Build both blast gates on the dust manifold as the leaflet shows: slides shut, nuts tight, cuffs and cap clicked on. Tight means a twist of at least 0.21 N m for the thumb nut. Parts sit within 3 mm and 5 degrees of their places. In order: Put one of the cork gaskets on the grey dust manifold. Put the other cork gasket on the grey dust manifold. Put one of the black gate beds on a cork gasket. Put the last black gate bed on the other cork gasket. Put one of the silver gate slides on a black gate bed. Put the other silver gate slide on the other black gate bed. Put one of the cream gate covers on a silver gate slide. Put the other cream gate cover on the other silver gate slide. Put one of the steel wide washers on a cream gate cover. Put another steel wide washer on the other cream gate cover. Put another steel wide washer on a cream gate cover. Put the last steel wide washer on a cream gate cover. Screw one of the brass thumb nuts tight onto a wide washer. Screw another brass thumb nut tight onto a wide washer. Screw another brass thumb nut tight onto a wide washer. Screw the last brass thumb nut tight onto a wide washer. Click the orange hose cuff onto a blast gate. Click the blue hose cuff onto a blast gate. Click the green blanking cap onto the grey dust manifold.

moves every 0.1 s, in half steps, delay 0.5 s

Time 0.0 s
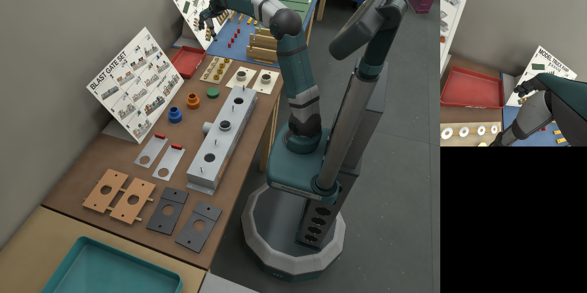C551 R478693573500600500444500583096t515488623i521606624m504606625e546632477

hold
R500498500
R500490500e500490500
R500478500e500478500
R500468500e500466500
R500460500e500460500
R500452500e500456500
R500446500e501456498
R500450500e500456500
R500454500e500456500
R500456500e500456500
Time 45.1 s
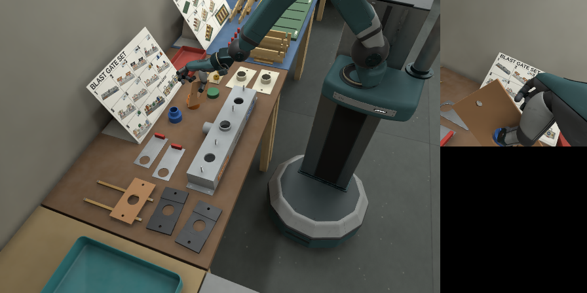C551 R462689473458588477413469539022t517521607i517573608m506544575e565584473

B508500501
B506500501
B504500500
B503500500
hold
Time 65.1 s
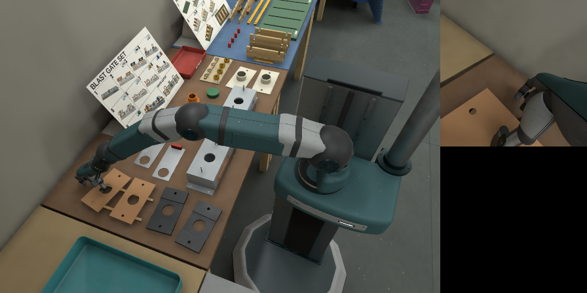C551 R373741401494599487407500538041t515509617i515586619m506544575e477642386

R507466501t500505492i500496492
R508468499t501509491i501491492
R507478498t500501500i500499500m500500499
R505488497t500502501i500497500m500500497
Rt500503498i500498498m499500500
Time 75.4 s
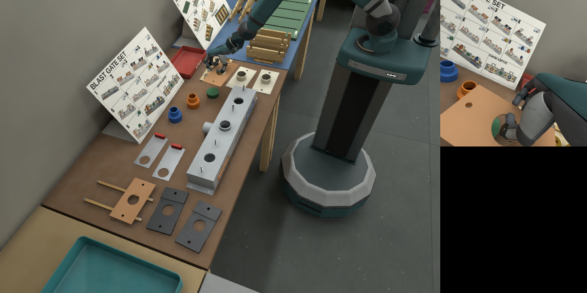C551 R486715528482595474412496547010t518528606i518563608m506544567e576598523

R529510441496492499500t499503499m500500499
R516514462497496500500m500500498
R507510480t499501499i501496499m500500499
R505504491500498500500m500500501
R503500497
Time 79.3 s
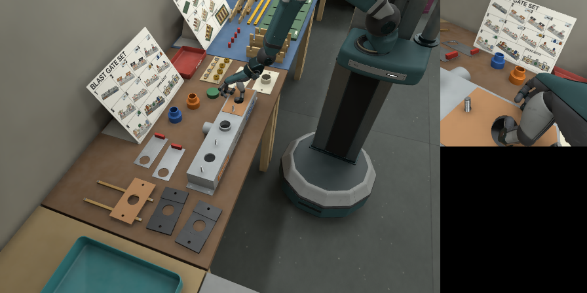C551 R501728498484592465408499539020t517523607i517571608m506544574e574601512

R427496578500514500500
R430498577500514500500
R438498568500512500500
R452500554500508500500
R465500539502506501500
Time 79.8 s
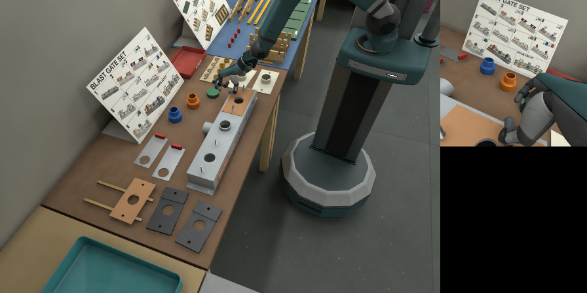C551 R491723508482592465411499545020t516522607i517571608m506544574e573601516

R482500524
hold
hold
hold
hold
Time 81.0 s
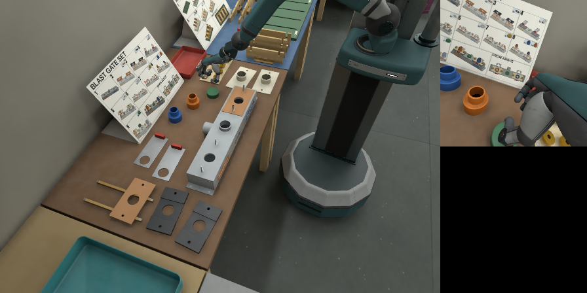C551 R476723525478592468416499554020t516522607i517572608m506544574e569608523

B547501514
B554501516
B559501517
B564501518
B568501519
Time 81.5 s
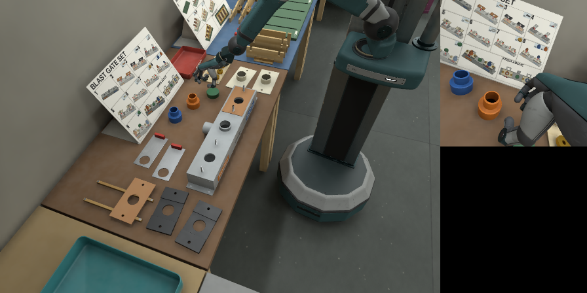C551 R470723511479592467415499552020t516522607i517572608m506544574e562608509

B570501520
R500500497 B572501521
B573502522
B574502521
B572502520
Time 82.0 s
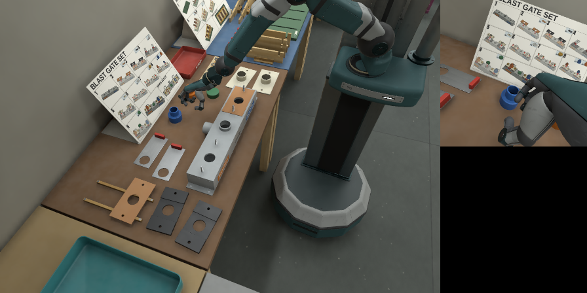C551 R457723473481592466412499547020t516522607i517572608m506544574e548608476

B570501518
R500498503 B566501518
B561501518
B557501517
B551501514
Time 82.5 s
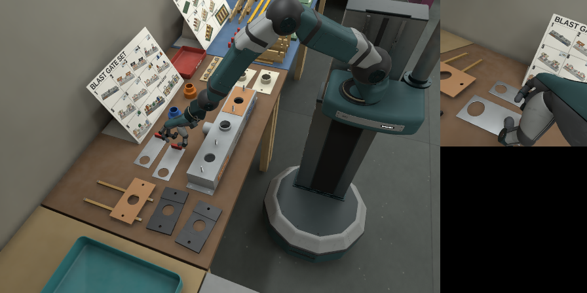C551 R444723425484592465408499540020t516522607i517572608m506544574e535608435

B544501512
B537501511
B529500508
B521500505
B513500503
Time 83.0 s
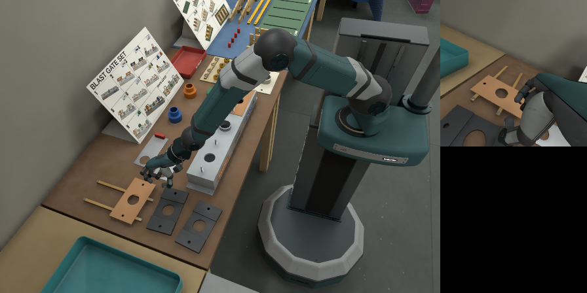C551 R436723383486592464406499534020t516522607i517572608m506544574e526608400

hold
hold
hold
hold
hold
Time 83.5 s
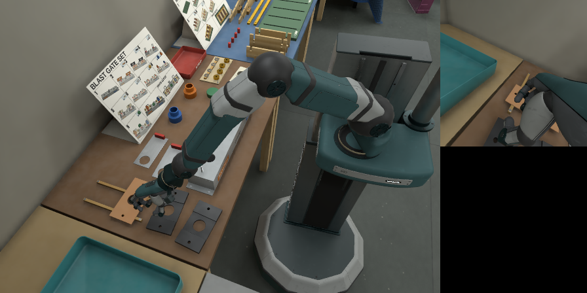C551 R432723362487592463405499531020t516522607i517572608m506544574e522608384

R487504513
R473506529503504500500
R453512547503506500500
R439516561504506501500
R426520573506506502500
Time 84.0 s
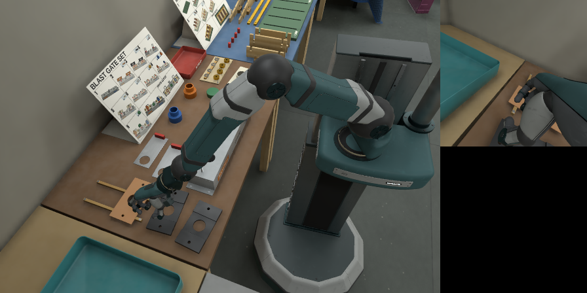C551 R432723361487592463405499530020t516522607i517572608m506544574e522608384

R419522581506508502500
R423524579504508501500
R435526568504506501500
R456526547504502501500
R476526529
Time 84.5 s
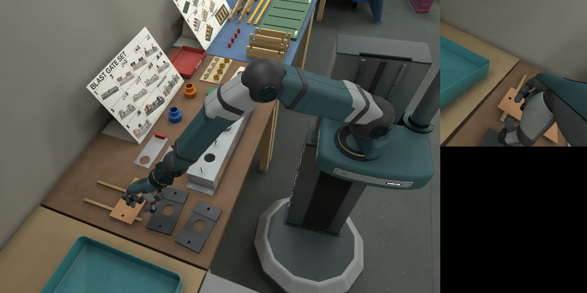C551 R422726372486593467406498534020t516522607i517572608m506544574e517617390

R488516514
hold
hold
hold
R502500501500500500500
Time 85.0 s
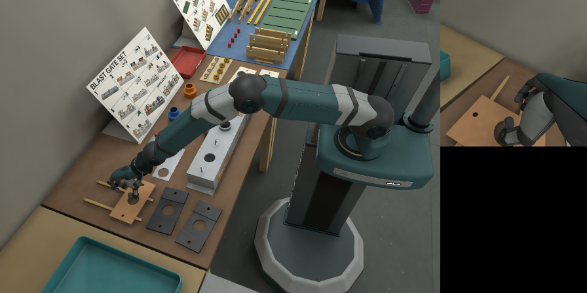C551 R405733388485595471408497538020t516522607i517572608m506544574e511632396

hold
R500508500
R499522502
R499534502
R500536500
R500528500
R500512500
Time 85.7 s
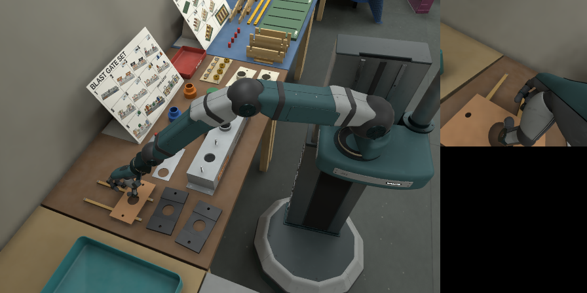C551 R405734389484595472408496538020t516522607i517572608m506544574e511633396

hold
hold
Rt501505500i501495500
hold
Ri501495500
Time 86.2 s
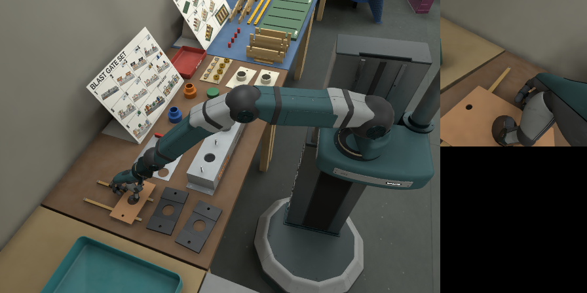C551 R404742389485595472408496538020t516522607i517572608m506544574e509639396

Ri500495500
Rt500501500i500495500
Rt500502500i500495500
Rt500503500i500501500
Rt500500499i500499499
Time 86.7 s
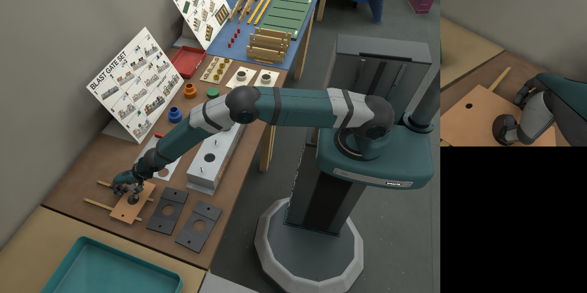C551 R404742390484595472408496538014t517526607i518567608m506544574e509639396

Rt500502498i501497498m500500499
Ri501495498m500500497
Rt500503499
Rt500504498i501494498m500500497
Rt500502499i501495499m500500497
Rt500501499i500496499m500500497
Rm500500497
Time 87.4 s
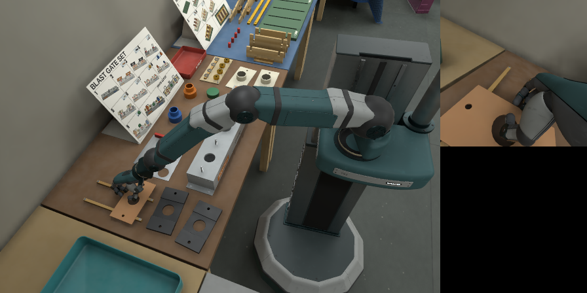C551 R404742390484595472408496538010t517528606i518563607m507544574e509639396

hold
hold
hold
hold
hold
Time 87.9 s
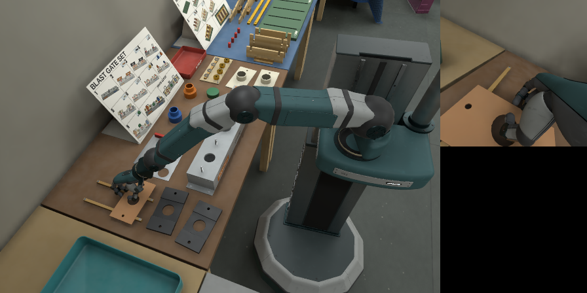C551 R404742390484595472408496538010t518529607i518563608m507544568e509639396

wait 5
R498502496510490498500
R498500493518478494500
R496500489526468493500t499501499m500500501
R496500486532462493500
R497502487531462494500
R499502489524470496500m500500499
R499502494508488499500
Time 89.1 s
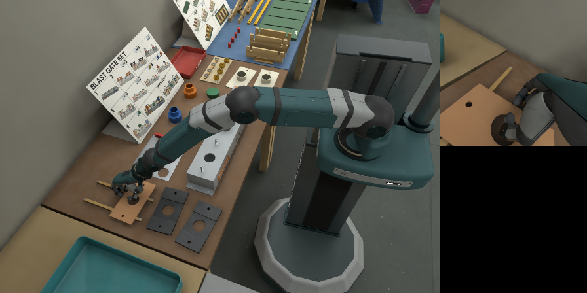C551 R404742389488597477405496531010t518528607i518563608m507544567e509640396

R500502500494506501500t499502499
R500502503492510501500i501496498
Rt500503498i501495498m500501499
Rt500504498m500501498
Ri501494498m500501497
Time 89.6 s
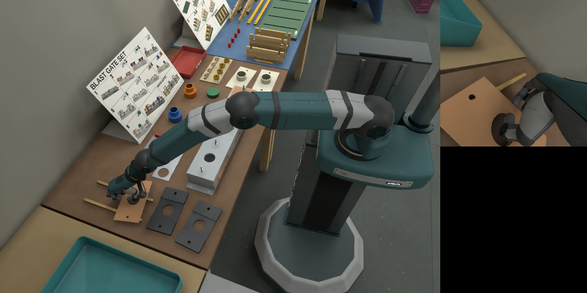C551 R404742388496600496400496504010t518528607i518563608m507544567e509642394

R499498502
R499482502
R503462503t500503498i501495498m500500499
R524452512500502500500t499501498i500496498m500500501
R548454527500504500500t499501499i500497498m500499502
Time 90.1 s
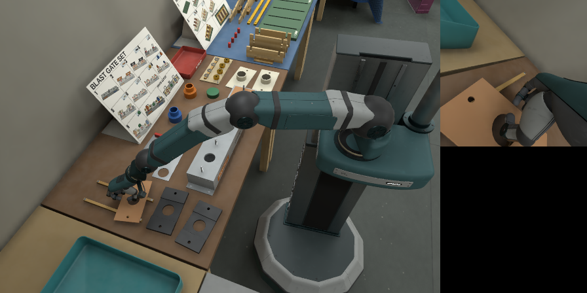C551 R404742388495600492400496508010t517529607i518563608m507545564e509642394

R576458543500506500500m500499503
R599462554500508500500i501496498
R611462561498510499500t500502498
R616464563500512497500t500503498i501495498
R618464565500512497500m500501498
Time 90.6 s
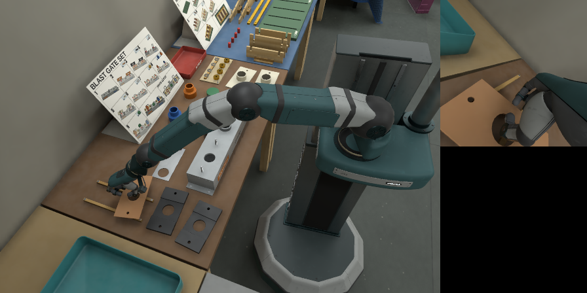C551 R409733390495600492401496510010t517528607i518563608m507545564e511630395

R618464565501514498500t500504498i501494498
R617464566501514498500i501494497m500501498
R617464566500516497500
R609468563500516497500m500500499
R598476558501516498500
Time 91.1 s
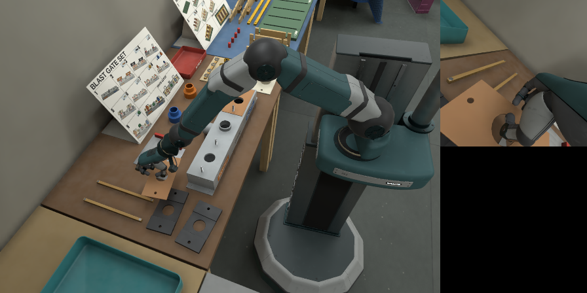C551 R434725403494600493402495518010t518529607i518563608m507544566e521609401

R572492545501512498500
R547504528501508498500
R521506515
Rt499502498i501496498
Rt499501499i500497499m500500501
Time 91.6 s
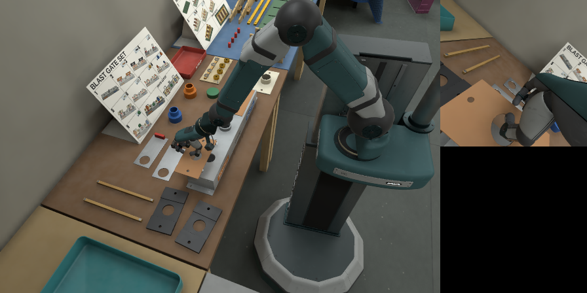C551 R466715420492600494405495532010t518529607i518563608m507545563e541588408

Rm500499503
hold
Rm500499503
R502498491
R505494478500496500500
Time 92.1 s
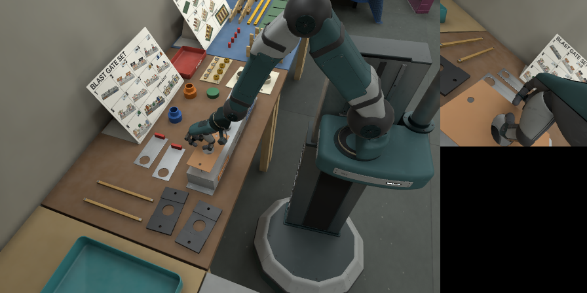C551 R472716424493600495407495535010t518529607i518563608m507545563e543586409

R510490456500490500500
R515484435500486500500
R518480419500482500500
R521480413498480499500i501496498
R518482422498482499500t499501498
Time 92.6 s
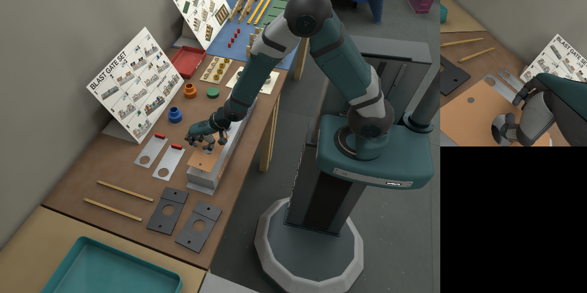C551 R473715422493600494406495534010t518529607i518563608m507544567e543586409

R513486438498486499500t499502498i501495498m500500499
R508492460498492499500m500501498
R502496478500496500500t500501499i501496498
Rm499500500
Rm500499501
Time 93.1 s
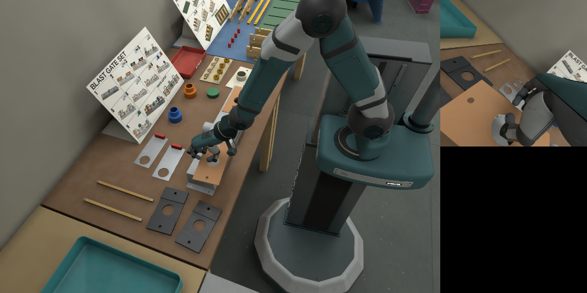C551 R477711403494600494402495520010t517528607i518563608m507544567e549581400

Ri500497499
Rm500500501 B498500495
R500500500500500500500 B491500482
B482501463
R501498506 B474501447
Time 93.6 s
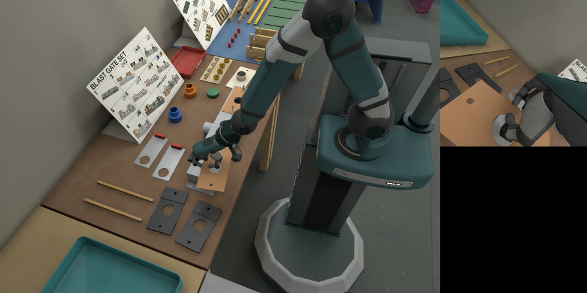C551 R478710398494600493401495515010t518528607i518563608m506544566e550580398

B469502439
B468502438
B472501445
B480501460
B489500478
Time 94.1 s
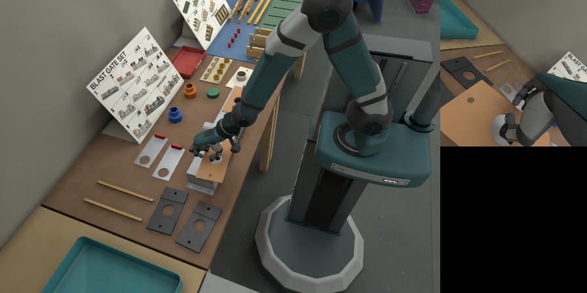C551 R480710416494600494403495525010t518528607i518563608m506544567e551580409

hold
R500500497
hold
hold
R498500499
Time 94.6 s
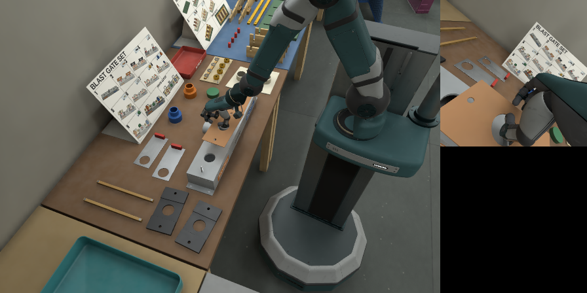C551 R487709447493600495409495541010t518528607i518563608m506544567e556580429

R490504484499498502500
R480508468497494503500
R467512446496490505500
R455516429495488506500
R453520422493488505500
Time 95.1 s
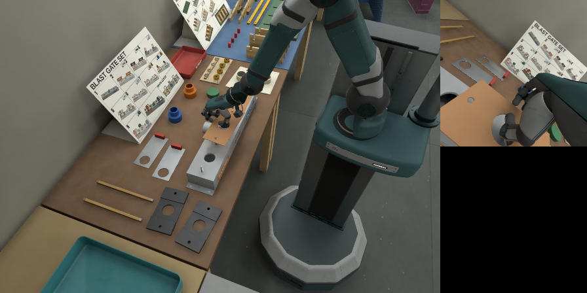C551 R487709447493600495409495541010t518528607i518563608m506544567e556580428

R453522425493490505500i501496498
R466522441495492503500t499502499
R480520462497496503500i501495498m500500499
R490512481497498503500m500500498
Rt499501499i500497499m500500499
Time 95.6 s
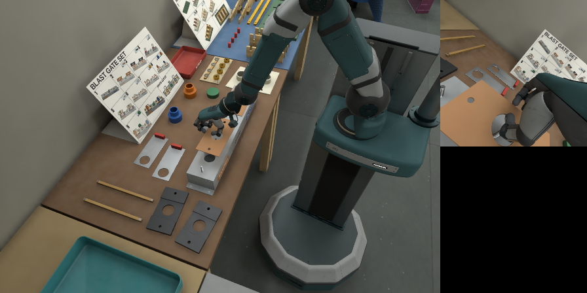C551 R479712435490599492406493534010t518528607i518563608m506544567e551583425

Ri500497498m500500501
hold
R501502498
R503510500497502497500
R503518500497504495500
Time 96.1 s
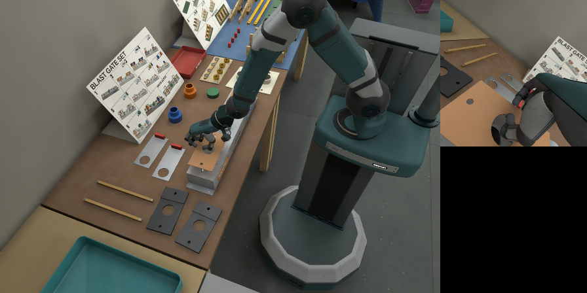C551 R472717424488599488405492530010t517528607i518563608m506544566e543588421

R500520500
R499518502
R500522500
R500528500
R500532500
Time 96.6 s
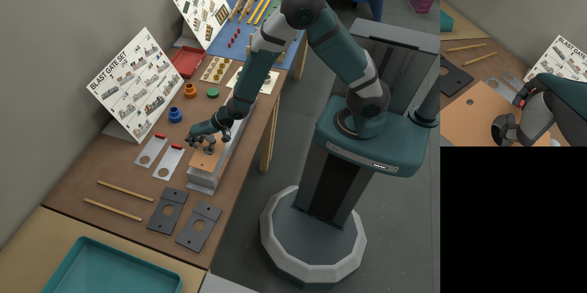C551 R472719424489599486405494531010t517528607i518563608m506544567e542589421

R500530500
R500518500t500501499m500500501
R500506500
hold
hold
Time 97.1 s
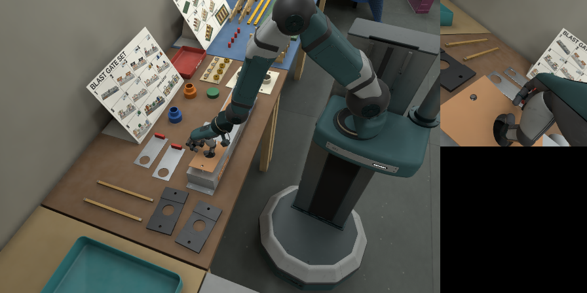C551 R472726424490599486405495531010t517528607i518563608m506544567e537594422

Rt500501499i500498499
Ri500499500
Rt500499500i500501500
Rt500496500i500503500
Rt499494501i499505500
Rt499496500i499506500m500500503
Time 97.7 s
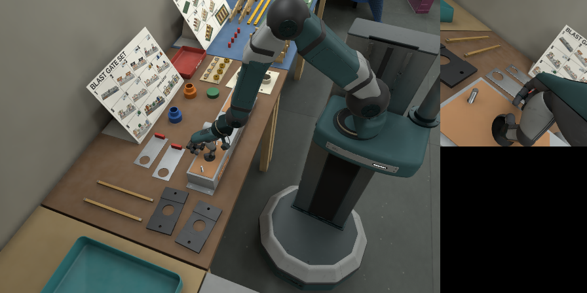C551 R472728424490599486405494531010t517528607i518563608m506544568e535595422

Rt500498500m500500504
Rm500500505
Ri500501500
R500498500
Rm500500501
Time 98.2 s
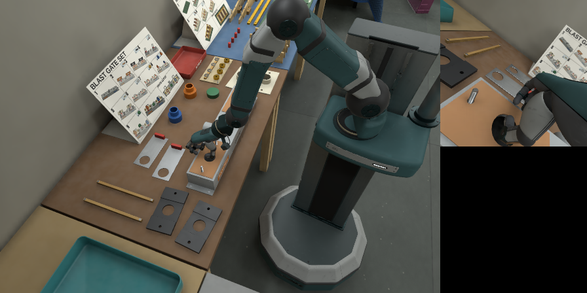C551 R472728424490599486405494531018t516523607i517568608m506544569e535595422

hold
R501496498
R505482488500498500500
R506466474500494500500i500501500
R510450454500490500500
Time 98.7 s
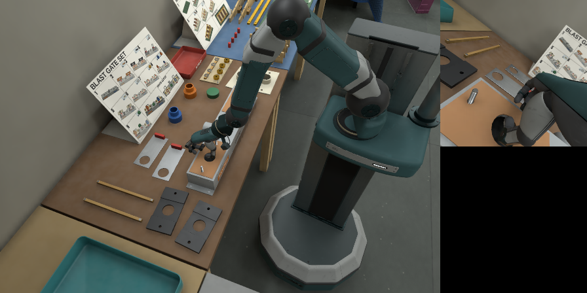C551 R472728424490599486405494531019t517523607i517570608m506544574e535595422

R516440438500486500500t500499500i500502500
R517446439500486500500i500501500
R513460451498490499500
R506480471498494499500
hold
